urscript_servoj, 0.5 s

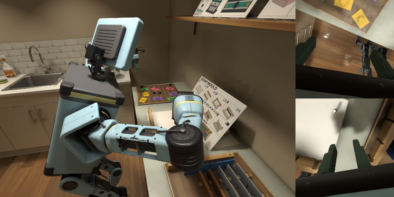R joints 132 48 -104 114 -80 84 47, 456 -218 120, -1 1 -100, 28 -96 -1, 34. L joints 20 118 19 105 121 -94 23, 397 447 280, 0 0 -100, 0 -100 0, 110. Torso joints 418. Base. Camera 117 -729 674, 26 83 -49, 94 -33 -4
servoj([2.3069, 0.8424, -1.8143, 1.9889, -1.3945, 1.4703, 0.8289]) # right
rq_move(177) # right
servoj([0.3519, 2.0665, 0.3298, 1.8395, 2.1062, -1.6330, 0.3930]) # left
rq_move(0) # left
set_torso([0.418])
set_base([0.000, 0.000, 0.0000])

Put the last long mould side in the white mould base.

servoj([2.3014, 1.0196, -1.8863, 1.7955, -1.4410, 1.4648, 0.9201]) # right
servoj([0.3565, 2.0670, 0.3307, 1.8371, 2.1072, -1.6371, 0.3916]) # left
set_torso([0.416])
set_base([0.000, 0.000, -0.0001])
